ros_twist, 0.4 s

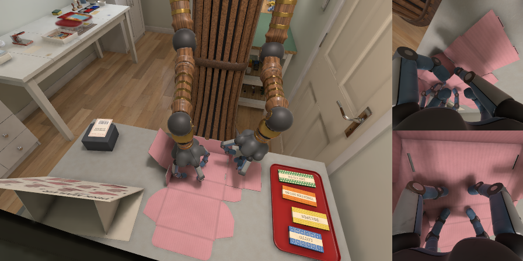R 640 -3 23, 0 17 -98, 72 68 12, 70, tips 0 -43 175, 46 0 179, 0 46 178, -43 1 176. L 572 175 63, -1 -29 -96, 1 96 -29, 15, tips 0 0 179, 34 0 132, 0 -34 132, -34 0 132. Base. Camera 1044 72 751, -65 -11 -75, -21 98 3

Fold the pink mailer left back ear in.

right_twist: {linear: {x: 0.001, y: 0.001, z: 0.000}, angular: {x: 0.00, y: 0.00, z: 0.00}}
right_gripper: {position: 0.076}
right_thumb: {thumb_x: 0.000, thumb_y: 0.000, thumb_z: 0.000}
right_index: {index_x: 0.000, index_y: 0.000, index_z: 0.000}
right_middle: {middle_x: 0.000, middle_y: 0.000, middle_z: 0.000}
right_ring: {ring_x: 0.000, ring_y: 0.000, ring_z: 0.000}
left_twist: {linear: {x: 0.148, y: 0.083, z: -0.014}, angular: {x: -0.60, y: -0.01, z: 0.18}}
left_gripper: {position: 0.015}
left_thumb: {thumb_x: 0.000, thumb_y: 0.000, thumb_z: 0.000}
left_index: {index_x: 0.000, index_y: 0.000, index_z: 0.000}
left_middle: {middle_x: 0.000, middle_y: 0.000, middle_z: 0.000}
left_ring: {ring_x: 0.000, ring_y: 0.000, ring_z: 0.000}
cmd_vel: {linear: {x: 0.000, y: 0.000}, angular: {z: 0.000}}
